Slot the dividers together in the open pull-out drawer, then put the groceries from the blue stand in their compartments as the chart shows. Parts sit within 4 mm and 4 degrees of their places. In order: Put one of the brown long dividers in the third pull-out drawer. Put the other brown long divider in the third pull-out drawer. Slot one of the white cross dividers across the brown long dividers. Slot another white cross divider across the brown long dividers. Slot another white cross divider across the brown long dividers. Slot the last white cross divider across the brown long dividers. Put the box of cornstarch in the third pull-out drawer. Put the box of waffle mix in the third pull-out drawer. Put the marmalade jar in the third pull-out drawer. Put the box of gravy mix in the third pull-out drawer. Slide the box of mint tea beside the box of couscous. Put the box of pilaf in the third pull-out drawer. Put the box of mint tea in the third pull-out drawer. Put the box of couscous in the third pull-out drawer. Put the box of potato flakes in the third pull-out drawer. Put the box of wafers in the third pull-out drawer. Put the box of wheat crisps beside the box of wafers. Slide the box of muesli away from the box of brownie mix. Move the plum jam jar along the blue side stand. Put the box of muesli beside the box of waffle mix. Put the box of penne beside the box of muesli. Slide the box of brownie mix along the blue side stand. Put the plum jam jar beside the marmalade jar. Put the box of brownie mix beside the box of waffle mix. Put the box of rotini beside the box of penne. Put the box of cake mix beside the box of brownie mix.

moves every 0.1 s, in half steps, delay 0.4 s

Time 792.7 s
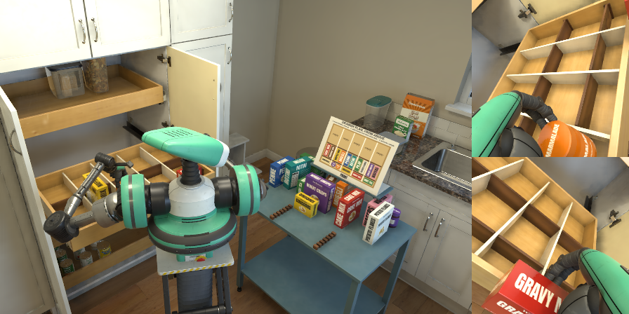C530 R446763664501600498434502575045t515517624i523576625m507577625r490543556l478541551e529751611 L373762623500600499495499400048t516483624i524421625m507421625r490457556l478458551e346743524

R473500507
R492496503
R502498500
Rt506543484
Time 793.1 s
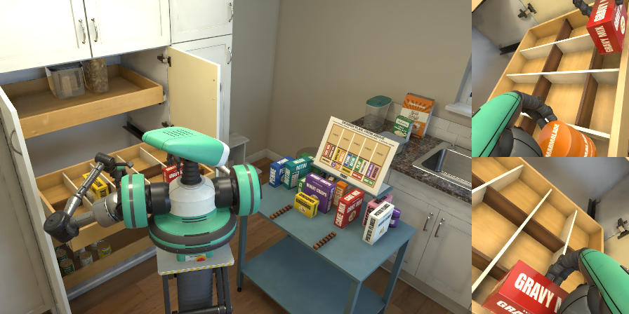C530 R427765670501600497435503576045t515517624i523576625m507577625r490543556l478541551e512746614 L373762624500600499495499400048t516483624i524421625m507421625r490457556l478458551e346743524

hold
hold
hold
L500498498
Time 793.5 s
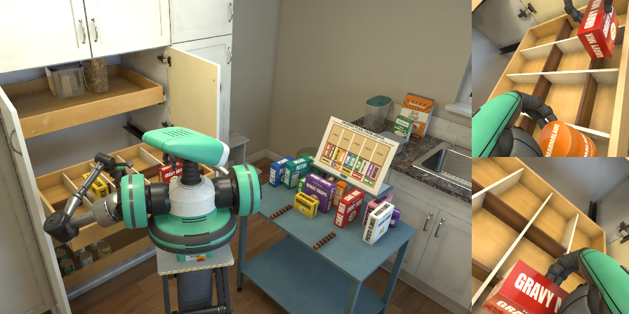C530 R424765671501600498435502576045t515517624i523576625m507577625r490543556l478541551e508745615 L373762623500600499495499400048t516483624i524421625m507421625r490457556l478458551e346743524

hold
hold
L500496498
hold
